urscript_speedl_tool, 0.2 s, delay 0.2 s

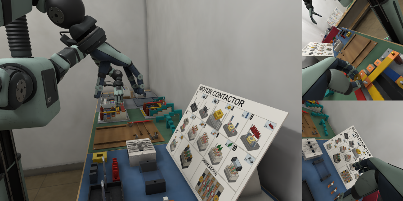R -82 90 480, -1 100 0, 89 0 46, 81, tips 13 -10 103, 18 89 104, 3 90 105, -11 90 102. L -213 308 1198, 1 100 -4, -21 4 98, 11, tips 13 -28 104, 20 -53 105, 5 -51 104, -9 -36 47. Base. Camera 394, -1 23 97, 100 4 0

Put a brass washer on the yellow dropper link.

speedl(in_tool([0.000, 0.000, 0.000, 0.00, 0.00, 0.00]), a=5) # right
rq_move(0) # right
set_thumb([0.000, 0.000, 0.000]) # right
set_index([0.000, 0.000, 0.000]) # right
set_middle([0.000, 0.000, 0.000]) # right
set_ring([0.000, 0.000, 0.000]) # right
speedl(in_tool([0.000, 0.000, 0.000, 0.00, 0.00, 0.00]), a=5) # left
rq_move(255) # left
set_thumb([0.000, 0.000, 0.000]) # left
set_index([0.000, 0.000, 0.000]) # left
set_middle([0.000, 0.000, 0.000]) # left
set_ring([0.000, 0.000, 0.000]) # left
set_base([0.000, 0.000, 0.00])
